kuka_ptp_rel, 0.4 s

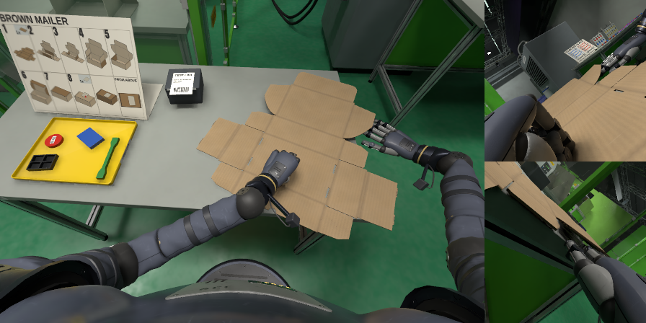R joints 23 37 0 47 105 -66 -104, 588 -424 746, 44 27 -86, 52 70 49, 30, tips 56 103 75, 27 144 97, 5 153 102, -17 145 97, -40 123 85. L joints 13 11 -61 105 -29 -39 48, 454 -126 811, 50 -34 -80, -66 45 -60, 0, tips 21 -44 80, 17 -48 125, 6 -44 74, -10 -40 66, -22 -39 60. Torso joints 678. Camera 116 5 1374, 53 3 -85, 6 -100 0

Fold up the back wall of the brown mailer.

R: PTP_REL {A1 0.61, A2 -0.25, A3 -0.20, A4 0.45, A5 -0.27, A6 0.07, A7 -0.12}
R: GRIP(30.5)
R: SET_middle({middle_x -1.1, middle_y 1.7, middle_z -2.4})
